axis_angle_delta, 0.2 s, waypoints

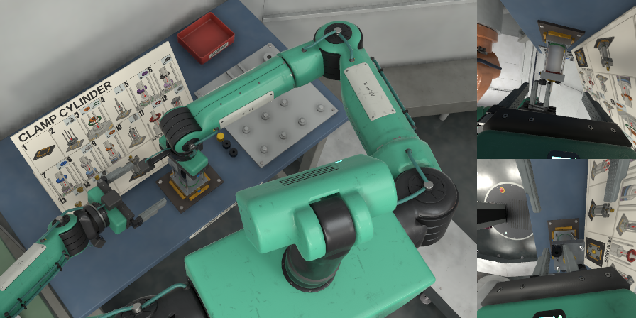R 450 37 148, 0 0 -100, 95 31 0, 27. L 463 135 138, 26 -94 -21, 96 26 0, 110. Base. Camera -90 230 1436, 36 -22 -91, -46 -89 4

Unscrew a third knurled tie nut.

right position: 0.0 0.0 0.1; rotation: 0.00 0.00 -1.00 15.5
left position: 0.0 0.0 0.0
base: 0.0 0.0 0.0
